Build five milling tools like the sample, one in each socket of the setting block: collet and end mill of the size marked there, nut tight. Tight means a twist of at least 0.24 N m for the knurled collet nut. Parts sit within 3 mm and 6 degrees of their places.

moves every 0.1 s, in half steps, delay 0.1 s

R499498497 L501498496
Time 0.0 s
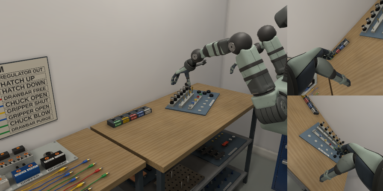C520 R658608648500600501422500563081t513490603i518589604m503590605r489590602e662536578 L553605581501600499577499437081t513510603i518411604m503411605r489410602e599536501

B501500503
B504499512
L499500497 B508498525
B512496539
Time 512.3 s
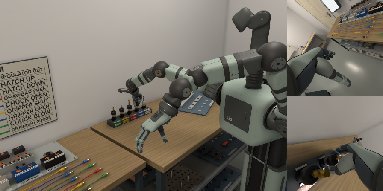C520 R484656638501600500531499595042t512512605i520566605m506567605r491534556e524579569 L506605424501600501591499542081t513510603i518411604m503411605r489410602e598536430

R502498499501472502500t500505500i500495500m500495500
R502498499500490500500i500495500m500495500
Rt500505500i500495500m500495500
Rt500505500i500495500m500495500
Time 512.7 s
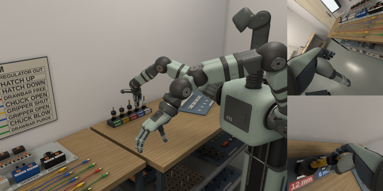C520 R484656638501600501514499599033t512516605i520561605m505562605r491534556e526572569 L506605424501600500591499542081t513510603i518411604m503411605r489410602e598536431

Rt500505500i500495500m500497500
Rt500502500i500499500m500499500
Rt501512497i499494498m500494498r500500499
Rt502523493i498489497m499489496r500500497
Rt503529489i498485495m499485494
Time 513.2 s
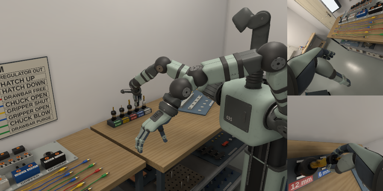C520 R484656638501600500514499599027t513520605i520559605m505560605r491534554e526572569 L506605424501600500591499542081t513510603i518411604m503411605r489410602e598536430

R504498498500504500500r500500498
R504496500500522500500t503529489i498483495m500485494r500500498
R503496501500540500500r500500498
R503496501500550500500r500500498
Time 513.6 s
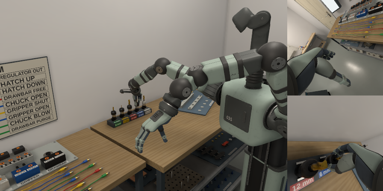C520 R484656638501600500524500597025t511521604i521558605m505559605r491534552e526574569 L506605424501600500591499542081t513510603i518411604m503411605r489410602e598536430

R504496498500552500500
R506496499500550500500t508529489i497486495r500500498
R506496499500548500500t511529489m499484494
R507496496500534500500
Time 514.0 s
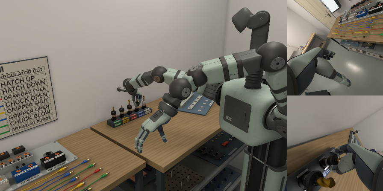C520 R484656639501600500556500583024t504521604i522556605m506560605r492534550e522585569 L506605424501600500591499542081t513510603i518411604m503411605r489410602e598536430

R507496496500520500500t515529489i496487496r500501498
Rt517529489
hold
R507496496500502500500t518529489i497486496r500501499
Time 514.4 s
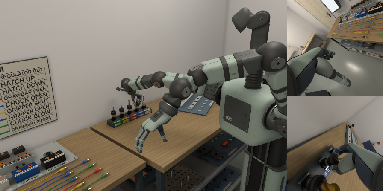C520 R484656639501600500566500575024t504521604i521556605m506560605r491535548e522593571 L506605424501600500591499542081t513510603i518411604m503411605r489410602e598536430

hold
Rt514523493i497489497m499487496
Rt504508499i498497499m500495499
Rt499500500i499500500m500500499r500499501
Rt499500500i499501500m500501500
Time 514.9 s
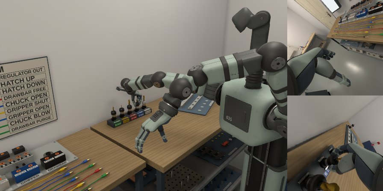C520 R484656639501600500566499575025t506520604i522556605m506560606r491536547e522593571 L506605424501600500591499542081t513510603i518411604m503411605r489410602e598536430

Rt500500499
Rt501500499i500501499m500501500
Rt500498500i500502500m500503500
Rt503493500i500507500m500506500r500500502
